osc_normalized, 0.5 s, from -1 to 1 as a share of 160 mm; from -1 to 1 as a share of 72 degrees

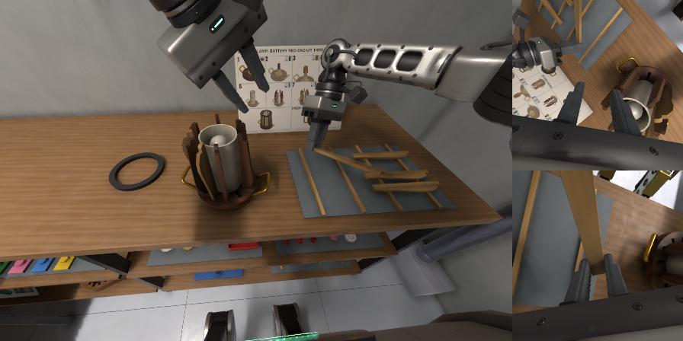R 469 -197 119, -42 19 -89, -39 84 37, 20. L 390 -23 303, 25 -44 -86, -42 75 -51, 36. Base. Head -5 48. Camera 118 -7 424, 67 -6 -74, -9 -100 0

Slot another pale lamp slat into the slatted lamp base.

[-0.081, -0.008, 0.022, -0.018, 0.126, -0.254, 1.00, -0.033, -0.223, -0.030, -0.093, -0.031, -0.197, 0.34, 0.000, 0.000, 0.000, 0.000, 0.000]
